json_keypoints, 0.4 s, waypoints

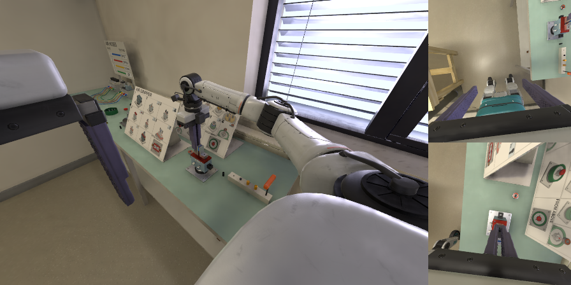R 546 -447 133, 0 0 -100, -1 -100 0, 9. L 304 -25 363, 0 0 -100, 0 -100 0, 128. Base. Head -50 35. Camera 127 -67 541, 53 -63 -57, -77 -64 0
{"right": {"points": [546.4, -446.3, 253.1, 546.3, -432.3, 133.1, 546.1, -461.1, 133.2]}, "left": {"points": [303.8, -24.6, 483.4, 304.0, -98.8, 363.6, 303.8, 49.2, 363.3]}, "base": [0.0, 0.0, 0.000], "head": [-0.872, 0.611]}

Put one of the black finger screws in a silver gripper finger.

{"right": {"points": [546.4, -446.3, 246.0, 546.3, -436.5, 125.9, 546.1, -456.9, 126.0]}}
